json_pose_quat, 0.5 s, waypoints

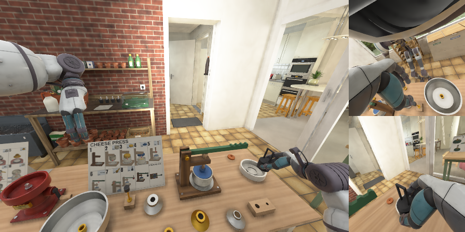R 574 -571 204, 59 31 -75, 46 -89 0, 48, tips 21 23 153, 33 91 155, 9 91 155. L 647 257 440, -3 0 -100, 89 45 -3, 35, tips 22 -31 153, 34 -86 154, 9 -86 154. Base. Camera 218 -18 673, 90 -17 -41, -18 -98 0
{"right": {"position": [0.574, -0.571, 0.204], "rotation": [0.086, -0.908, -0.221, -0.346], "gripper": 0.048, "thumb": [0.021, 0.023, 0.153], "index": [0.033, 0.091, 0.155], "middle": [0.009, 0.091, 0.155]}, "left": {"position": [0.647, 0.257, 0.440], "rotation": [0.013, -0.524, -0.852, 0.010], "gripper": 0.035, "thumb": [0.022, -0.031, 0.153], "index": [0.034, -0.086, 0.154], "middle": [0.009, -0.086, 0.154]}, "base": [0.000, 0.000, 0.000]}

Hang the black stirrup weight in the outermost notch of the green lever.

{"right": {"position": [0.645, -0.583, 0.208], "rotation": [0.084, -0.909, -0.217, -0.347], "gripper": 0.033, "thumb": [0.025, 0.054, 0.146], "index": [0.032, 0.075, 0.151], "middle": [0.008, 0.076, 0.150]}, "left": {"position": [0.646, 0.258, 0.440], "thumb": [0.021, -0.030, 0.153]}}
